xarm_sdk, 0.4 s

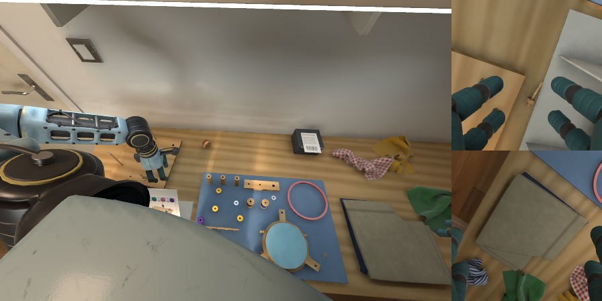R 378 -440 322, 0 0 -100, 50 87 0, 112, tips 19 -66 131, 19 66 131, -19 66 131, -19 -66 131. L 240 384 160, -7 -2 -100, -76 -65 6, 42, tips 19 29 131, 19 -29 131, -19 -29 131, -19 29 132. Base. Head 29 57. Camera 113 33 748, 47 26 -84, 48 -88 0
right.set_servo_cartesian([378.0, -439.7, 322.5, 179.7, 0.1, 150.2])
right.set_gripper_position(850)
right.move_thumb(18.6, -65.9, 131.1)
right.move_index(18.6, 65.7, 131.2)
right.move_middle(-18.6, 65.7, 131.2)
right.move_ring(-18.6, -65.7, 131.2)
left.set_servo_cartesian([240.2, 383.5, 160.0, 176.3, 2.0, -49.7])
left.set_gripper_position(321)
left.move_thumb(18.6, 29.5, 130.9)
left.move_index(18.6, -28.9, 131.3)
left.move_middle(-18.6, -29.2, 131.3)
left.move_ring(-18.6, 29.2, 131.5)
base.move(0.0, 0.0, 0.0)
head.move(28.6, 57.3)

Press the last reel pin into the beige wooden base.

right.set_servo_cartesian([377.8, -439.5, 322.6, 179.7, 0.1, 150.2])
left.set_servo_cartesian([211.0, 408.1, 122.5, 174.9, 0.8, -68.3])
left.set_gripper_position(238)
left.move_thumb(18.6, 25.4, 130.9)
left.move_index(18.6, -22.9, 130.3)
left.move_middle(-18.6, -23.5, 130.3)
left.move_ring(-18.6, 21.8, 130.6)
base.move(-0.1, 0.0, 0.0)
head.move(28.6, 57.2)
